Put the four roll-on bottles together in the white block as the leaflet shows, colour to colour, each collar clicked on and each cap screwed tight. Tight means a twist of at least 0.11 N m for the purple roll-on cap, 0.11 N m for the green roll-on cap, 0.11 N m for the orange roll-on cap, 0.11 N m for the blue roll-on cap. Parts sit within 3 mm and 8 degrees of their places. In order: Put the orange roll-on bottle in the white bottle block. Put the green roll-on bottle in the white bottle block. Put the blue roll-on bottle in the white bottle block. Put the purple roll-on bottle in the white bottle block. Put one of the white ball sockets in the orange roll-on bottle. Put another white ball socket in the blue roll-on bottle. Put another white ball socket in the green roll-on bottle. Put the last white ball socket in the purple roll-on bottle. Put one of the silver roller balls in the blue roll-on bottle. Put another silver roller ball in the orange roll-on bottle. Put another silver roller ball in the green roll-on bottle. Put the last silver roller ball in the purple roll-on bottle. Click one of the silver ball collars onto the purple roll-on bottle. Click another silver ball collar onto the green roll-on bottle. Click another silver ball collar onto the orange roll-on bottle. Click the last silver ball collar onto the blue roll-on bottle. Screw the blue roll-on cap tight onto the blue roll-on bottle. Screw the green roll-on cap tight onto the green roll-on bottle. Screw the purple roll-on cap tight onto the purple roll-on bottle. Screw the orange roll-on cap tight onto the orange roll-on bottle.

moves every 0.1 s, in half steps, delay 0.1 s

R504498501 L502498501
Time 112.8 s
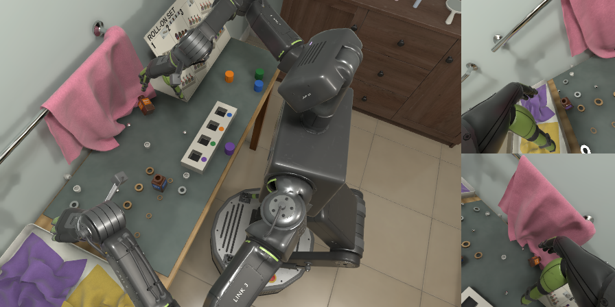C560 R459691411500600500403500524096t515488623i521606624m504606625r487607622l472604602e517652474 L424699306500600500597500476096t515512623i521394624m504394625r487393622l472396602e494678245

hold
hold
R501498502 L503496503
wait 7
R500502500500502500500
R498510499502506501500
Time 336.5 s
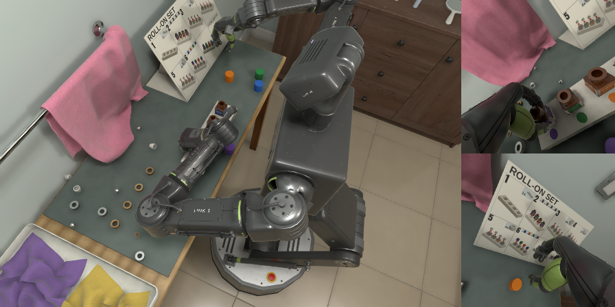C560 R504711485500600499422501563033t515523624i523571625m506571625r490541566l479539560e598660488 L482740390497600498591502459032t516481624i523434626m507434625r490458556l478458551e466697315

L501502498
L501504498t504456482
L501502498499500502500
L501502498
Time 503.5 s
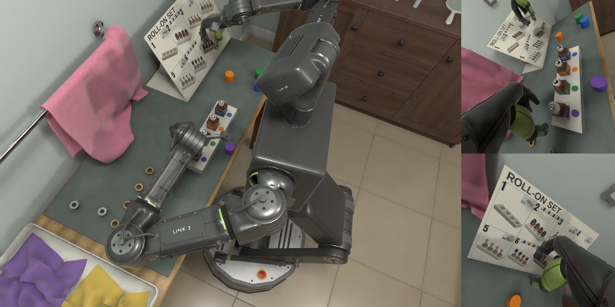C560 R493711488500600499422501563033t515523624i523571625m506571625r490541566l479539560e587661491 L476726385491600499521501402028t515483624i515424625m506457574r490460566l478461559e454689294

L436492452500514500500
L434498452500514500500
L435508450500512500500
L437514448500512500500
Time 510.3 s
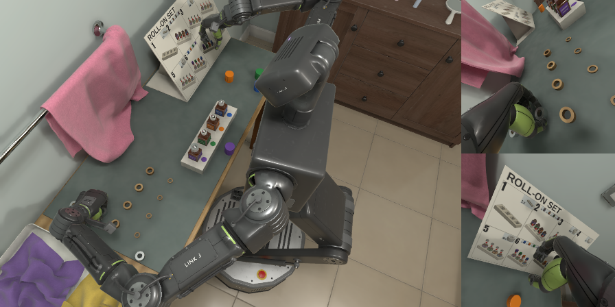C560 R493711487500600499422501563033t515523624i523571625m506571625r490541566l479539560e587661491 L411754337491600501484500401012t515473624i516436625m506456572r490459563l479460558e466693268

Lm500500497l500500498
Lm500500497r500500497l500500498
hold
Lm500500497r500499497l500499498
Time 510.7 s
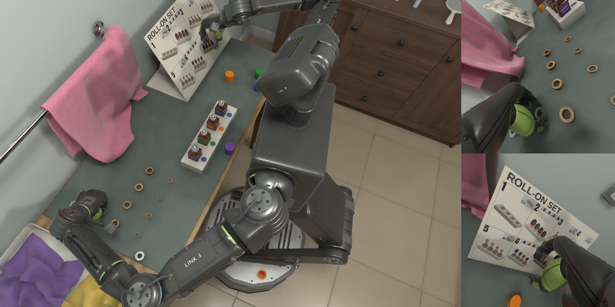C560 R493711487500600499422501563033t515523624i523571625m506571625r490541566l479539560e587661491 L411754337491600501484500401011t515472624i516436625m507456568r490460560l479460555e466693268

hold
Lm500500497r500499497l500499498
hold
Lm500499498r500499498l500499498
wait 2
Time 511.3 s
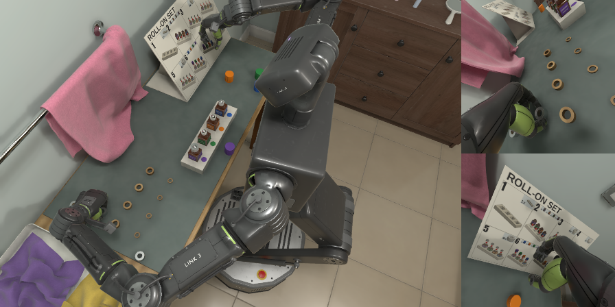C560 R493711487500600499422501563033t515523624i523571625m506571625r490541566l479539560e587661491 L411754337491600501484500401012t515472624i516436625m507456564r490458556l478459551e466693268

L502490501
L504480501
L509464504
L514452508
L521444516500498500500
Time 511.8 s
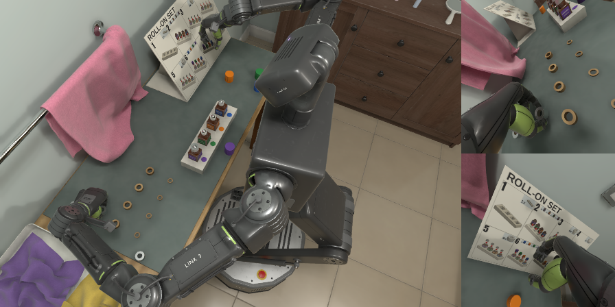C560 R493711487500600499422501563033t515523624i523571625m506571625r490541566l479539560e587661491 L412750338491600501484500401012t515472624i516436625m507455564r490458556l478458551e466692268

L526448525500496500500
L538462537500494500500e500480494
L546478545500492500500
L551484549501492498500
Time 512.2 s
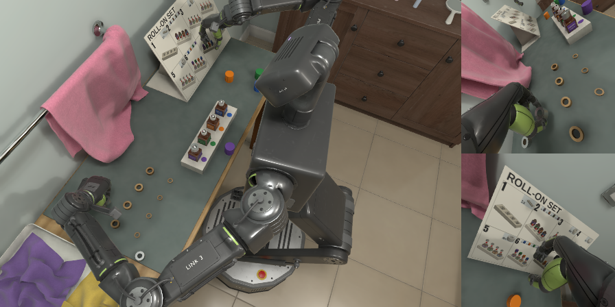C560 R493711487500600499422501563033t515523624i523571625m506571625r490541566l479539560e587661491 L418740343491600501487500401012t515472624i516436625m507455564r490458556l478458551e467688266

L554486547501492498500
L552484547502492501500
L552484545502492501500
L552484545500492500500t503484495m500500499r500499500
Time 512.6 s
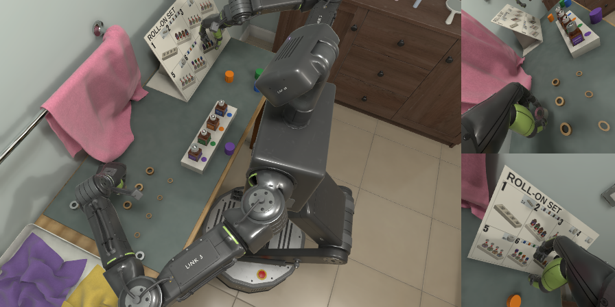C560 R493711487500600499422501563033t515523624i523571625m506571625r490541566l479539560e587661491 L429737354491600501493500400012t515472624i516436625m507455564r490458556l478458551e466686266

L554484545500490500500
L552484547500490500500e487490517
L552484547500492500500
L552484547502492501500
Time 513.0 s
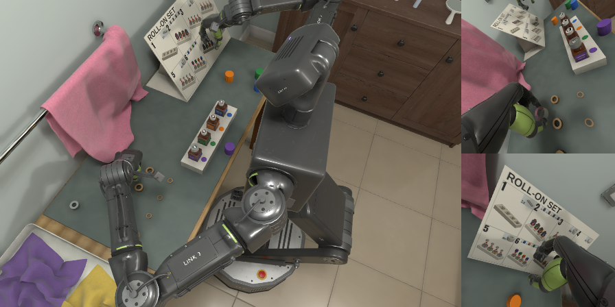C560 R493711487500600499422501563033t515523624i523571625m506571625r490541566l479539560e587660491 L440734364491600500500500400012t516472624i516436625m507455563r490457556l478458551e464685269

L551486544502492499500
L548484546501492498500
L549484548500490500500
L549484550500490500500
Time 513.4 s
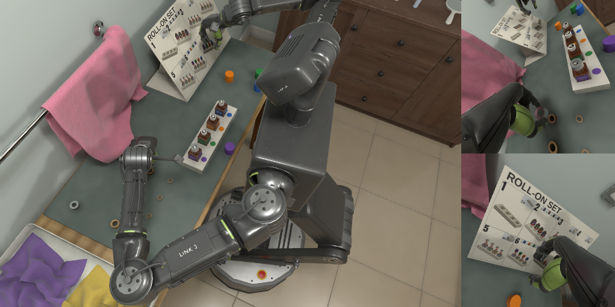C560 R493711487500600499422501563033t515523624i523571625m506571625r490541566l479539560e587660491 L450731375492600500506500400012t516472624i516436625m507455563r490457556l478458551e460685275

L548484552500492500500e475494557
L549482550500492500500
L552482547500492500500
L552482545502490501500
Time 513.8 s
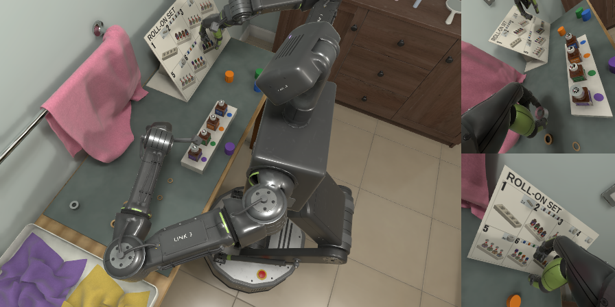C560 R493711488500600499422501563033t515523624i523571625m506571625r490541566l479539560e587660491 L461728386492600499513500401012t516472624i516436625m507455563r490457556l478458551e455684288

L553484543502490501500
L555486541500492500500
L557490542500492500500
L558500538500492500500
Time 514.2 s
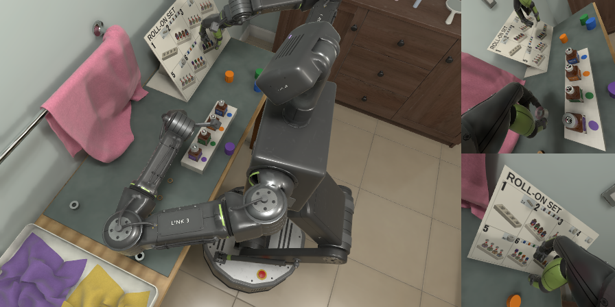C560 R493711487500600499422501563033t515523624i523571625m506571625r490541566l479539560e587660491 L472725396492600498520500402011t516472624i516436625m507455563r490457556l478458551e452685302

L560508532500492500500t500484496i502516495
L556508525500492500500e503504567
L549506519500494500500
L532506511
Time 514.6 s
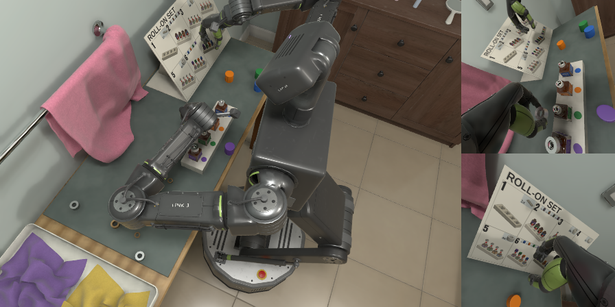C560 R493711488500600499422501563033t515523624i523571625m506571625r490541566l479539560e587660491 L485726404492600498526500403012t516472624i515436625m507455563r490457556l478458551e452686318

L515508504500498500500
L506510500
L502508499
L501508498
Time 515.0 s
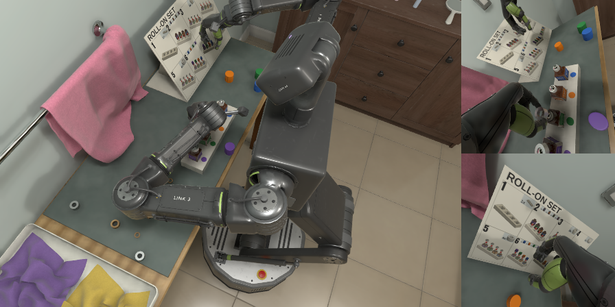C560 R493711487500600499422501563033t515523624i523571625m506571625r490541566l479539560e587660491 L489728406492600497528500404012t515472624i515436625m507455563r490457556l478458551e452688323

L501508498
L501506498
L501504498
hold
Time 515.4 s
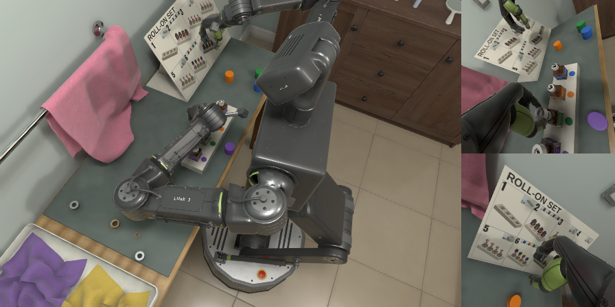C560 R493711487500600499422501563033t515523624i523571625m506571625r490541566l479539560e587660491 L489730406492600497528500404012t515472624i515436625m507455563r490457556l478458551e453689323

hold
hold
L501500496
L503502495
L503504495
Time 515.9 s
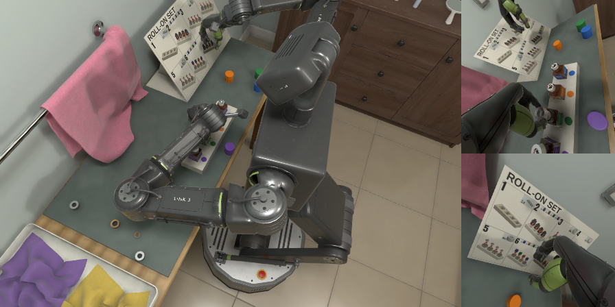C560 R493711487500600499422501563033t515523624i523571625m506571625r490541566l479539560e587660491 L489730406492600497528500404012t515472624i515436625m507455563r490457556l478458551e453689323

L501504496
hold
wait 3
L500500500
hold
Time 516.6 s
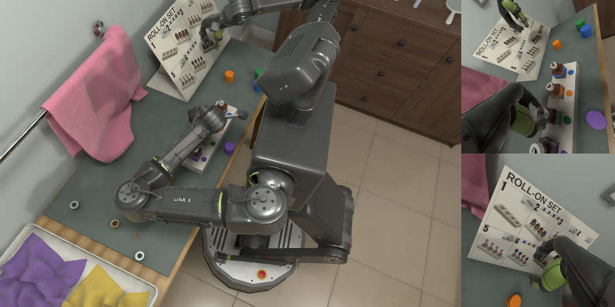C560 R493711487500600499422501563033t515523624i523571625m506571625r490541566l479539560e587660491 L490731405492600497528500404012t515472624i515436625m507455563r490457556l478458551e453690322

hold
hold
hold
hold
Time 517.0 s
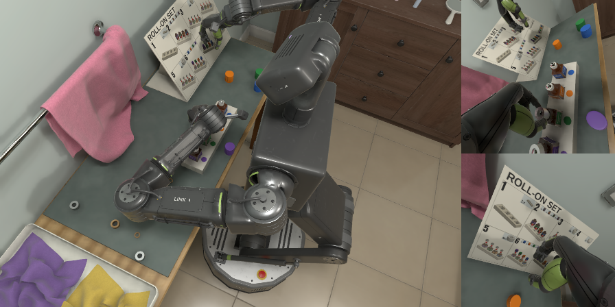C560 R493711487500600499422501563033t515523624i523571625m506571625r490541566l479539560e587660491 L490731406492600497528500404012t515472624i515436625m507455563r490457556l478458551e453690322

hold
L501500498t503478493i504520493
L501502498t503477492i504522492
L501506496t503476492i504523492
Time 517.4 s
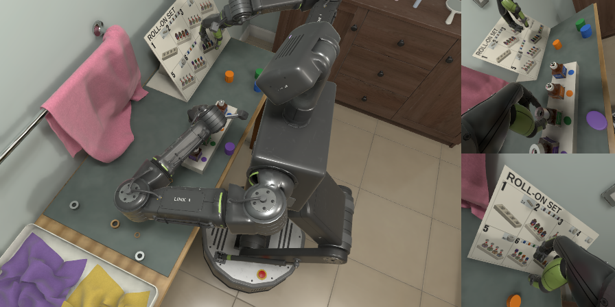C560 R493711487500600499422501563033t515523624i523571625m506571625r490541566l479539560e587660491 L490732406492600497528500404011t515472624i515436625m507455563r490457556l478458551e453690322

L501506496i503523491
L501504498
L501504498
L501506498
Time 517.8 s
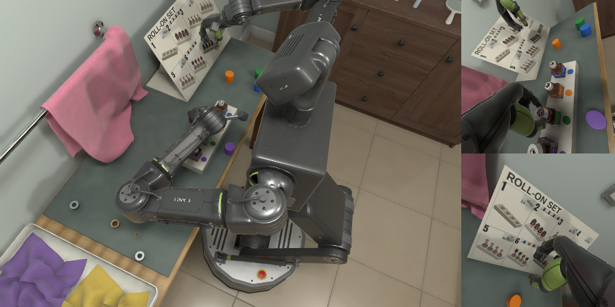C560 R493711487500600499422501563033t515523624i523571625m506571625r490541566l479539560e587660491 L490733406492600497528500404011t515471624i517436625m507455563r490457556l478458551e453691322

L501506498
L501506498
L501506498
L501506498
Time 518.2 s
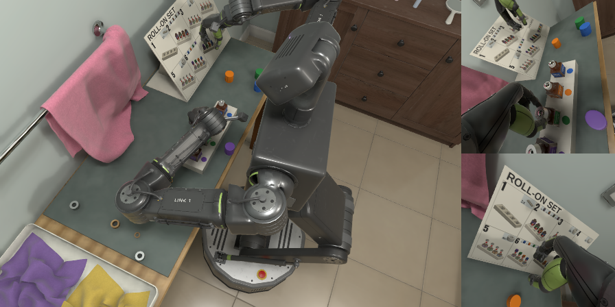C560 R493711487500600499422500563033t515523624i523571625m506571625r490541566l479539560e587660491 L490734406492600498528500404011t515472624i517437625m507455563r490457556l478458551e453692322

L501506498
L501508498500500500500
L501510498t505476492i502522492
hold
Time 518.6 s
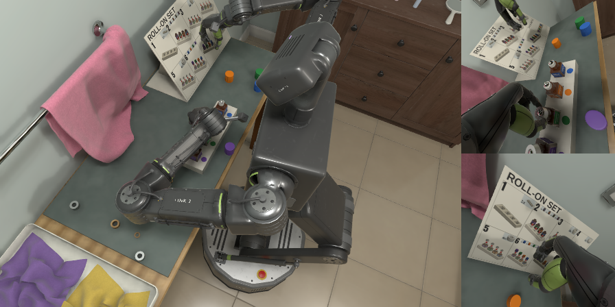C560 R493711487500600499422500563033t515523624i523571625m506571625r490541566l479539560e587660491 L490734406492600498528500404011t515472624i517437625m507455563r490457556l478458551e453692322

L499510496
L499512496
hold
hold
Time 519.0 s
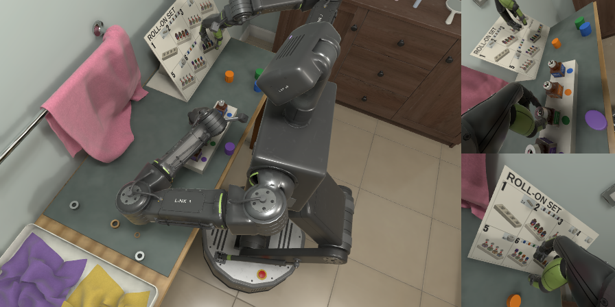C560 R493711487500600499422500563033t515523624i523571625m506571625r490541566l479539560e587660491 L490734406491600498528501404011t515472624i516437625m507455563r490457556l478458551e453692322

hold
hold
L499498498500500500500
hold
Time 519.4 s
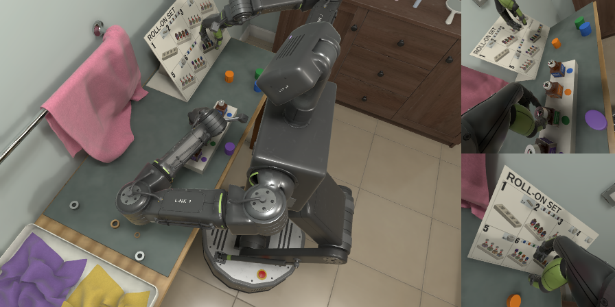C560 R493711487500600499422500563033t515523624i523571625m506571625r490541566l479539560e587660491 L490735406491600498528501404011t516472624i516437625m507455563r490457556l478458551e453693322

hold
L501502498
hold
L501500498
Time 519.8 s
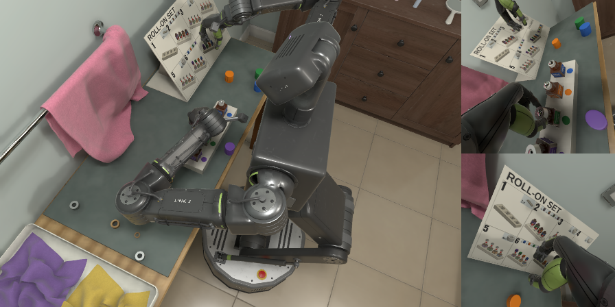C560 R493711487500600499422500563033t515523624i523571625m506571625r490541566l479539560e587660491 L490734406491600498527501404011t516472624i516437625m507455563r490457556l478458551e453692321

L500498500
L500496500
L501494498
L501494498
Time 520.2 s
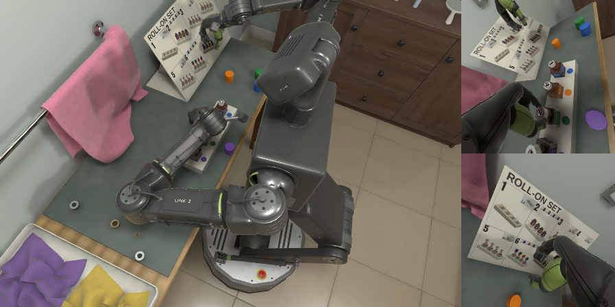C560 R493711487500600499422500563033t515523624i523571625m506571625r490541566l479539560e587660491 L490734406492600498527501404011t516472624i516437625m507455563r490457556l478458551e453692322

hold
hold
hold
hold
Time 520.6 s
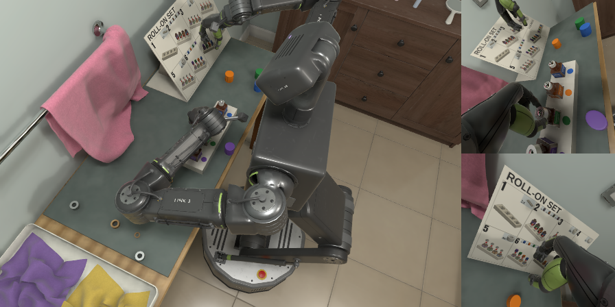C560 R493711487500600499422501563033t515523624i523571625m506571625r490541566l479539560e587660491 L490734406492600498528501404011t516472624i516436625m507455563r490457556l478458551e453692322

hold
L501498496
L501500496
L501502498
L501502498
L501502498
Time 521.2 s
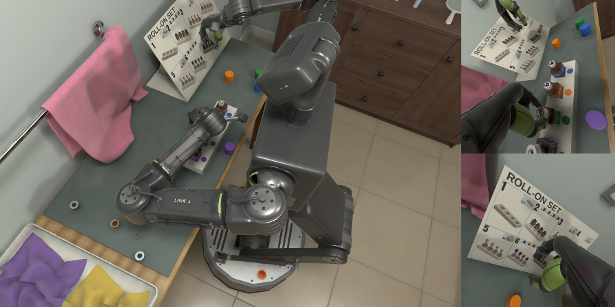C560 R493711487500600499422501563033t515523624i523571625m506571625r490541566l479539560e587660491 L490734406491600498528501404011t516472624i516436625m507455563r490457556l478458551e453692321

L501502498
L501498498
hold
hold
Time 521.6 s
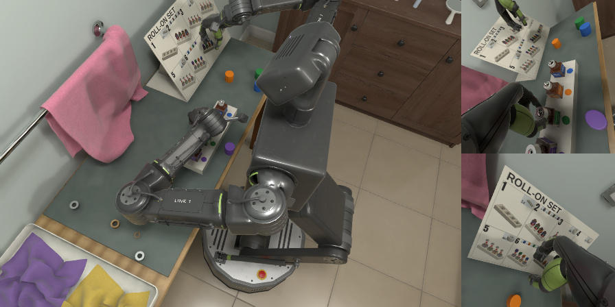C560 R493711487500600499422500563033t515523624i523571625m506571625r490541566l479539560e587660491 L490734406491600498528501404011t517472624i516437625m507455563r490457556l478458551e453692321

hold
hold
hold
Lt503477492i502521492
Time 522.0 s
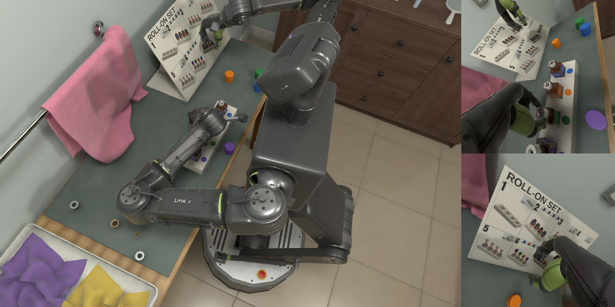C560 R493711487500600499422501563033t515523624i523571625m506571625r490541566l479539560e587660491 L490734406491600498527501404011t517472624i516437625m507455563r490457556l478458551e453692322

Lt502489497i501510497
Lt500501500i501500500
Lt500502500i501498500
Lt500504500i500496500
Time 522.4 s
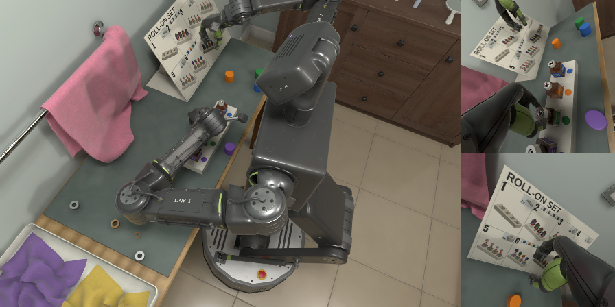C560 R493711487500600499422501563033t515523624i523571625m506571625r490541566l479539560e587660491 L490734406491600498527501404012t516473624i516436625m507455563r490457556l478458551e453692322

Lt500510500i500489500m500501503r500501502l500501502
Lt499511500i499489500m500501507r500503504l501503503
Lt499506500m500501509r500502506l500502505
Li499498500r500501504l500501503
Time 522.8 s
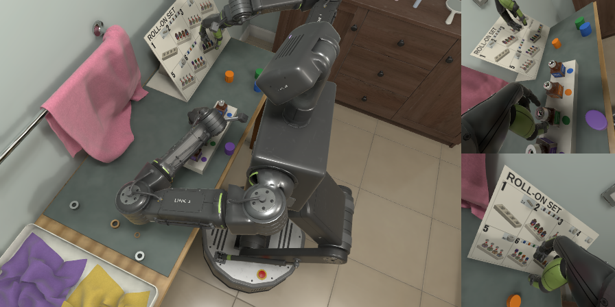C560 R493711487500600499422501563033t515523624i523571625m506571625r490541566l479539560e587660491 L490734406491600498528501404025t516482624i516426625m507456565r490459558l478460553e453692322

Lm500500505r500500502l500500502
Lr500500502l501500502
hold
Lr500500502
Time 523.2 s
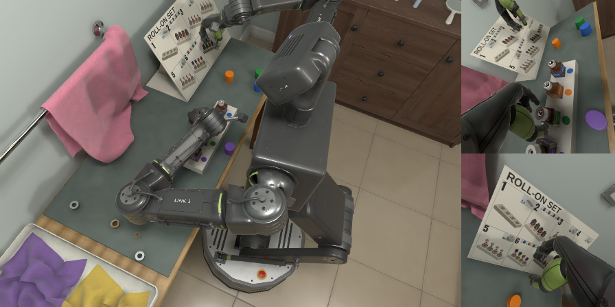C560 R493711487500600499422501563033t515523624i523571625m506571625r490541566l479539560e587660491 L490734406491600498528501404028t515483624i515424625m507457573r490460563l479461557e453692322

L501494498r500500502l500500502
L500488500r500500502
L500478500r500500502l500500502
L499472498
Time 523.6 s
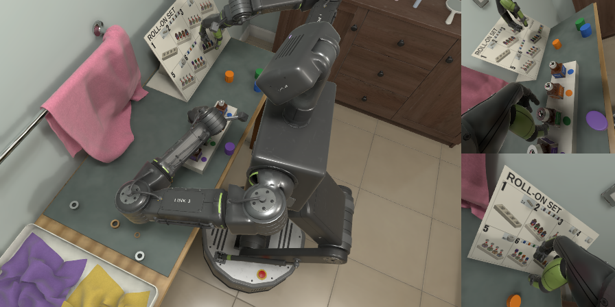C560 R493711487500600499422501563033t515523624i523571625m506571625r490541566l479539560e587660491 L489733406492600498528501404028t515483624i515424625m507457574r490460565l479461559e453692322

L499472496
L501480496
L501488496
hold
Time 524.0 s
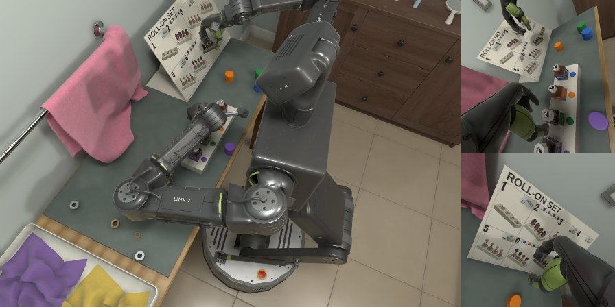C560 R493711487500600499422501563033t515523624i523571625m506571625r490541566l479539560e587660491 L489728406491600498528501404028t515483624i515424625m507457574r490460566l479461560e453689322

hold
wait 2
L493496494
L484492490500502500500
L468484481
